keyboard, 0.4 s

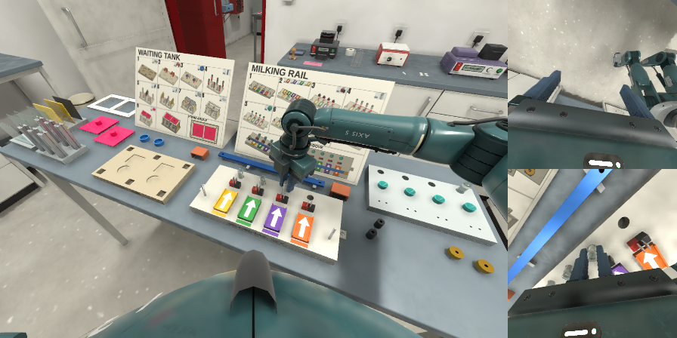R 91 419 353, 0 100 0, 62 0 -79, 16. L -472 267 106, 0 100 0, 98 0 -19, 110. Base. Head 0 45. Camera 473, 0 71 70, 100 0 0

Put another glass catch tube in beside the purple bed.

R> d1 f4 x5
